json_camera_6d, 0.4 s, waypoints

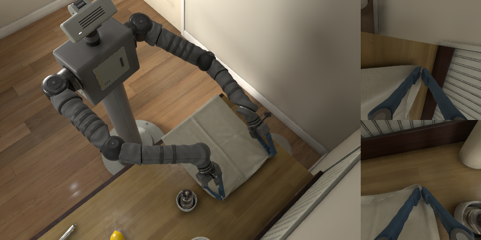R 174 332 1257, 41 79 46, -77 57 -30, 2. L 433 155 1348, 53 82 23, 37 2 -93, 2. Camera 1315, -1 -47 -88
{"right": {"position": [0.174, 0.332, 1.257], "rotation": [0.495, 0.231, -0.838, -0.768, 0.568, -0.297], "gripper": 0.002}, "left": {"position": [0.433, 0.155, 1.348], "rotation": [0.764, -0.574, 0.294, 0.372, 0.020, -0.928], "gripper": 0.002}}

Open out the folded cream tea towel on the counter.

{"right": {"position": [0.209, 0.371, 1.249], "rotation": [0.314, -0.060, -0.947, -0.767, 0.572, -0.291], "gripper": 0.004}, "left": {"position": [0.467, 0.194, 1.340], "rotation": [0.760, -0.578, 0.297, 0.254, -0.156, -0.955], "gripper": 0.003}}
